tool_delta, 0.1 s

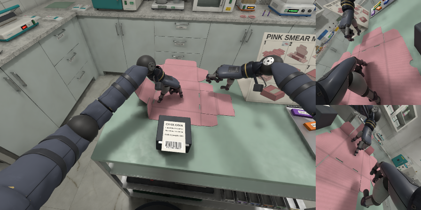R 275 455 520, -17 95 27, -91 -25 32, 31, tips 16 16 107, 16 79 108, 6 44 74, -10 40 66, -21 39 60. L 62 496 477, 1 100 0, -96 1 -29, 70, tips 16 11 123, 15 -104 124, 6 -44 74, -10 -40 66, -22 -39 60. Base. Head 0 49. Camera 1380, 0 75 66, 100 0 0

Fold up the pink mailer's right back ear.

R471505520500498499501t500500500i500500500m500500499r500500500l501500500 L499501514499500500499t499499500i500500500m500499500r501500500l500500500 B500500500 E500499
